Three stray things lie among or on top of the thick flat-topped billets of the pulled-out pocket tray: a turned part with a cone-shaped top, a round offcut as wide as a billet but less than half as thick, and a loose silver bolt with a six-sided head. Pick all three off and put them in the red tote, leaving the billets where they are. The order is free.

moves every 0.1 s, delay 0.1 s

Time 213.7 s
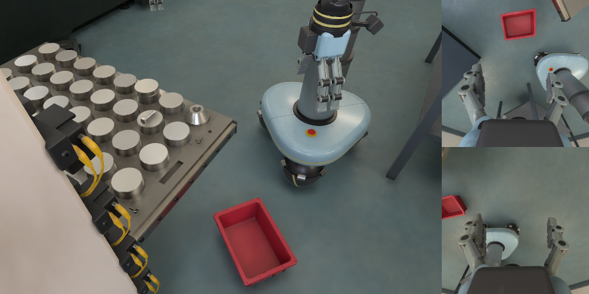C549 R440624541500600500478500597104e517565558 L547600378500600500478500597104e625525372

hold
L500500501
L498501502
L495503503
L492506505
L489508508
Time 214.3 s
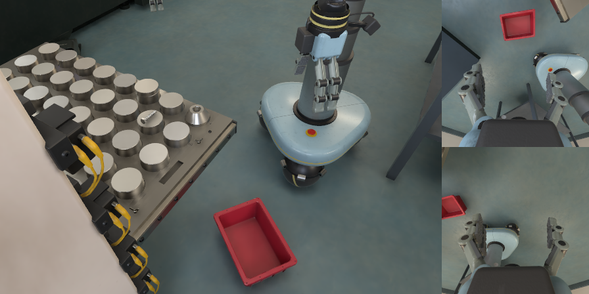C549 R440624541500600500478500597104e517565558 L546601379500600500478500597104e625533374

L486510512500500500497
L482512514
L480513516499500500495
L477515518
L474516520
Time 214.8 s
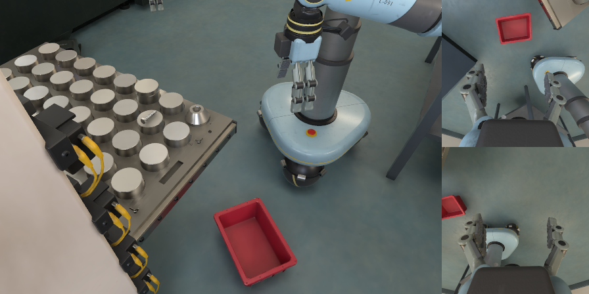C549 R440624541500600500478500597104e517565558 L537607386500600500478500598099e617562387

L471516521
L469515522499500500497
L468515523
L467515523
L467514523
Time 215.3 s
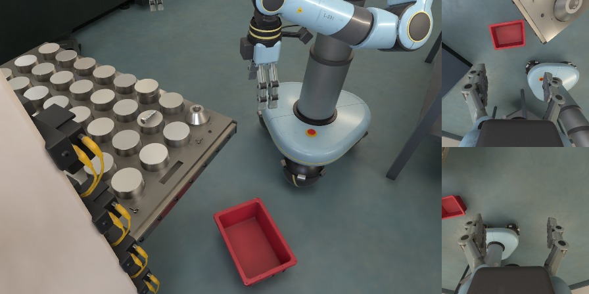C549 R440624541500600500478500597104e517565558 L521616397500600500478500597096e597582408

L466513524500500501496
L466511525
L466509526
L467508525
L469507523499500500497
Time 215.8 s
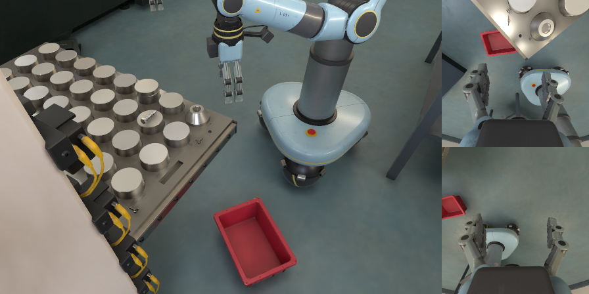C549 R440624541500600500478500597104e517565558 L502622411500600501478499598092e578586428

L472505520
L473505518
L476504517
L479502515
L483501512
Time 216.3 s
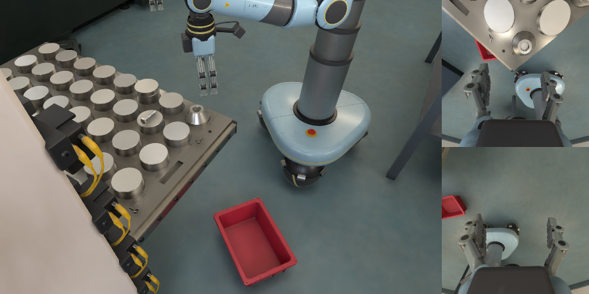C549 R440624541500600500478500597104e517565558 L488625421501600500478500598089e564582439

L486501510
L490500507
L494500504
L497500502
L499499501500500501500
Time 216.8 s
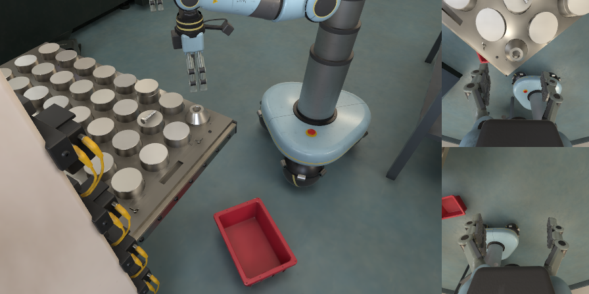C549 R440624541500600500478500597104e517565558 L482625425501600500478500598089e559579443

hold
hold
hold
R501502500 L501503500
R501509500e500511500 L502510500e501510500
R501518500e500521500 L502518500e500520500
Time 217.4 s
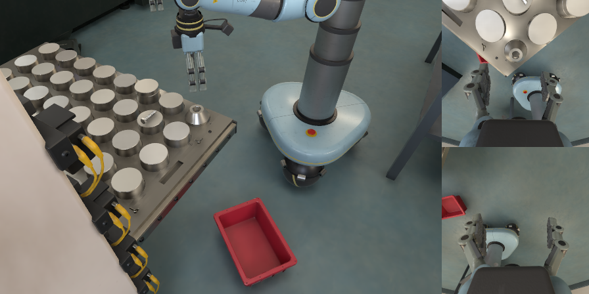C549 R440624541500600500478500597104e517565558 L482626425500600500478500598089e559579443

R501526500e500527500 L501525500500500499500e500525500
R500526500e499526500 L500526500e499524500
R500523500500500500500e499525500 L500523500e500524500
R500520500e500525500 L500519500e500524500
R500519500e500526500 L500518500e500524500
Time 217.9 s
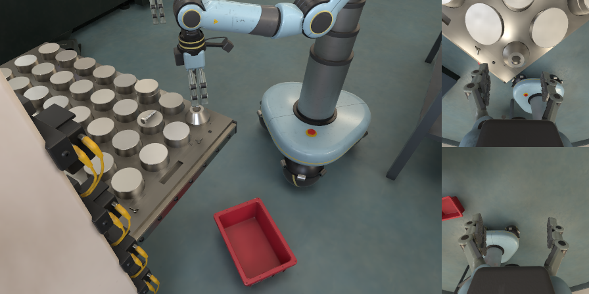C549 R440637541500600500478500597104e517577558 L482638425501600500478500598089e559591443

R501517500e500527500 L500517500e499524499
R500511500e500526500 L500512500e499523499
L499503500500500501500
hold
hold
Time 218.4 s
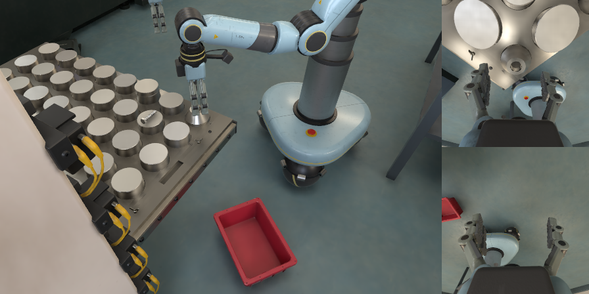C549 R440644541500600500478500597104e517590558 L482645425500600500478500598089e558603443

hold
hold
L500502500
L500503500
L500506500
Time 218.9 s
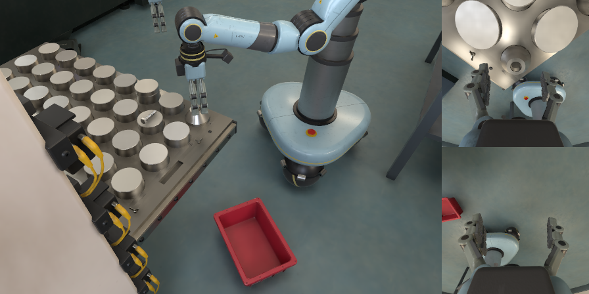C549 R440644541500600500478500597104e517589558 L482645425500600500478500598089e558602443

L501509500
L501512500
L500513501
L500514501
L500516501
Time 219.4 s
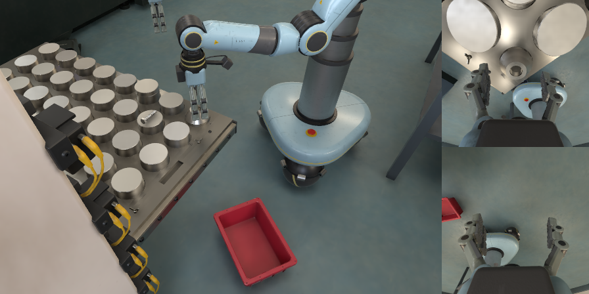C549 R440644541500600500478500597104e517589558 L482651425500600500478500598089e559602443

L500515501
L500514501
L499512501
R500499500 L500510500
L500506500
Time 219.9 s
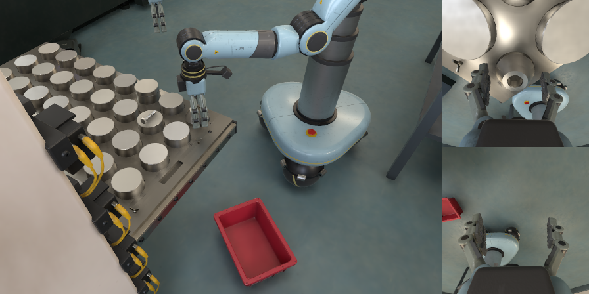C549 R440644541500600500478500597104e517589558 L482659426500600500478500598089e559603444

L500503500
hold
hold
hold
L501500500500500500460
L501500500500500500460
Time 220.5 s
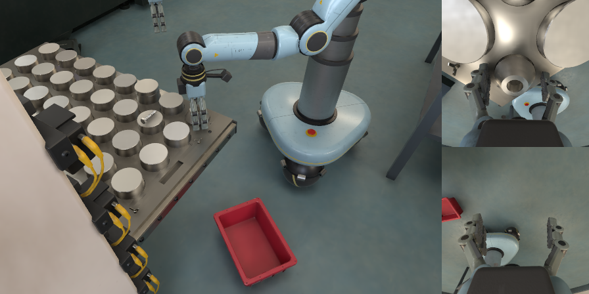C549 R440644541500600500478500597104e517589558 L481660426500600500478500598089e559603444

L500500500500500500460
L500500500500500500490
L500501500500500500460
L501501500500500500490
L501501500500500500490
